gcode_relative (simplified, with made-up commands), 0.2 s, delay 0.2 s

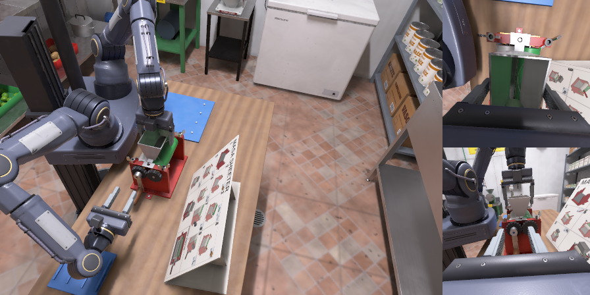R 190 -445 161, 32 95 0, 95 -32 0, 45. L 276 -235 188, 0 1 -100, 95 -32 0, 97. Base. Camera 377 -960 933, 12 67 -73, 99 -9 8

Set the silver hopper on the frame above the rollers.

T2 G91 G1 X0.0 Y0.0 Z0.0 A0.0 B0.0 C0.0 S108.3
